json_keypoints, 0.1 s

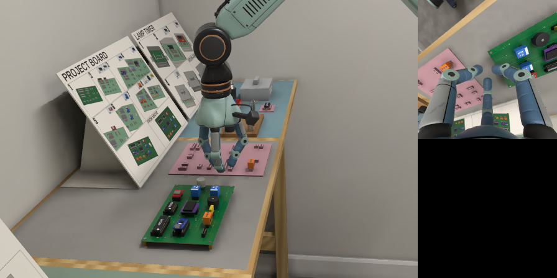R 496 33 911, -1 -1 -100, 92 38 -1, 21, tips 0 -19 146, 16 9 146, -16 9 146. Camera 397 1049 1354, 11 -93 -36, -99 -9 -8
{"arm": {"points": [496.8, 34.8, 1030.9, 477.3, 25.4, 911.1, 515.0, 41.1, 910.7], "thumb": [0.0, -18.7, 146.3], "index": [16.1, 8.8, 146.3], "middle": [-15.6, 9.5, 146.1]}}

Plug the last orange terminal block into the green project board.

{"arm": {"points": [469.1, -4.6, 1032.9, 449.5, -13.1, 913.0, 487.6, 2.7, 912.8], "thumb": [0.0, -18.8, 146.3], "index": [15.8, 8.4, 146.3], "middle": [-16.4, 9.2, 146.1]}}
